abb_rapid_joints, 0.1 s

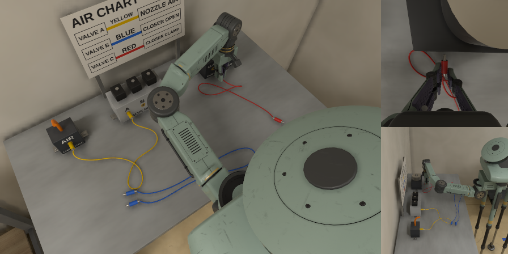R joints -9 101 83 82 80 98 104, 704 -316 917, -1 0 -100, 3 -100 0, 12. Torso joints 617. Base. Camera 154 213 1779, 41 -28 -87, -56 -83 1
MoveAbsJ [-8.8,100.7,83.2,82.4,79.7,98.0,103.5], vmax, fine, tool0;
g_MoveTo 12.4;
Set_torso [617.4];
Set_base [0.0,0.0,0.0];

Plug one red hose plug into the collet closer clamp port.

MoveAbsJ [-8.8,100.8,83.3,82.0,79.9,97.9,103.9], vmax, fine, tool0;
g_MoveTo 6.5;
